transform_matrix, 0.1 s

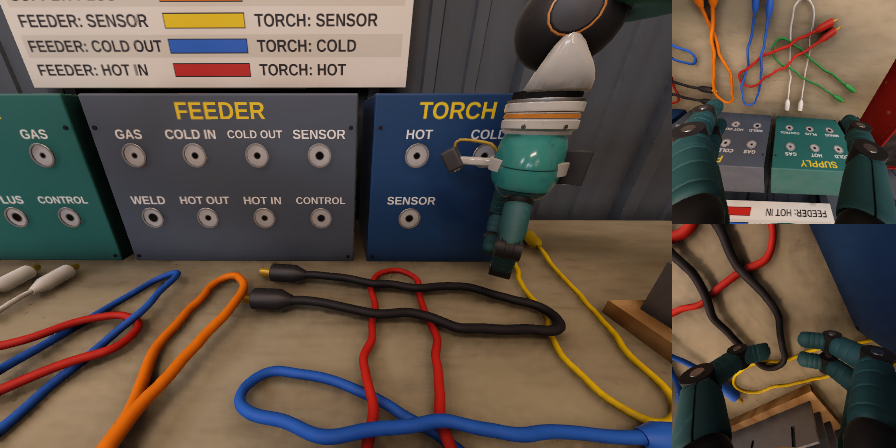R 460 -194 51, 0 0 -100, 85 -53 0, 26, tips 0 -22 130, 12 21 131, -12 21 130. L 330 360 310, 15 1 -99, -3 100 0, 126, tips 0 75 145, 12 -74 147, -12 -74 147. Base. Head 0 23. Camera 200 0 211, 92 0 -39, 0 -100 0
right matrix: 0.533 0.846 -0.005 0.460 0.846 -0.533 0.000 -0.194 -0.003 -0.004 -1.000 0.051; gripper: 0.026; thumb: 0.000 -0.022 0.130; index: 0.012 0.021 0.131; middle: -0.012 0.021 0.130
left matrix: -0.988 -0.025 0.150 0.330 -0.024 1.000 0.008 0.360 -0.150 0.004 -0.989 0.310; gripper: 0.126; thumb: 0.000 0.075 0.145; index: 0.012 -0.074 0.147; middle: -0.012 -0.074 0.147
base: 0.000 0.000 0.000
head: 0.001 0.398

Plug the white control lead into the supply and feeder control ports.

right matrix: 0.532 0.847 -0.005 0.459 0.847 -0.532 -0.001 -0.194 -0.003 -0.003 -1.000 0.045; thumb: 0.000 -0.023 0.130; middle: -0.012 0.021 0.131
